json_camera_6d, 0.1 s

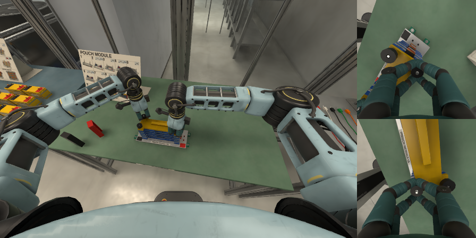R -5 57 554, 0 58 82, 36 -76 54, 0, tips 19 -6 131, 19 5 131, -19 5 131, -19 -5 131. L -176 -15 607, 0 58 81, -44 -73 52, 0, tips 19 2 130, 19 -5 130, -19 -6 131, -19 5 131. Base. Head 0 54. Camera 623, 0 -58 -82
{"right": {"position": [-0.005, 0.057, 0.554], "rotation": [-0.932, -0.296, 0.210, 0.363, -0.761, 0.538], "gripper": 0.000, "thumb": [0.019, -0.006, 0.131], "index": [0.019, 0.005, 0.131], "middle": [-0.019, 0.005, 0.131], "ring": [-0.019, -0.005, 0.131]}, "left": {"position": [-0.176, -0.015, 0.607], "rotation": [-0.898, 0.359, -0.253, -0.439, -0.731, 0.523], "gripper": 0.000, "thumb": [0.019, 0.002, 0.130], "index": [0.019, -0.005, 0.130], "middle": [-0.019, -0.006, 0.131], "ring": [-0.019, 0.005, 0.131]}, "base": [0.000, 0.000, 0.000], "head": [0.002, 0.950]}

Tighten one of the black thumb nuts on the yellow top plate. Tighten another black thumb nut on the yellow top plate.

{"right": {"position": [-0.005, 0.057, 0.554], "rotation": [-0.500, -0.705, 0.503, 0.866, -0.409, 0.288], "gripper": 0.000, "thumb": [0.019, 0.005, 0.126], "index": [0.019, -0.012, 0.122], "middle": [-0.019, -0.012, 0.122], "ring": [-0.019, 0.011, 0.123]}, "left": {"position": [-0.176, -0.015, 0.605], "rotation": [-0.972, -0.189, 0.137, 0.233, -0.790, 0.567], "gripper": 0.000, "thumb": [0.019, -0.006, 0.125], "index": [0.019, 0.010, 0.122], "middle": [-0.019, 0.010, 0.122], "ring": [-0.019, -0.013, 0.122]}, "base": [0.000, 0.000, 0.000], "head": [0.002, 0.950]}
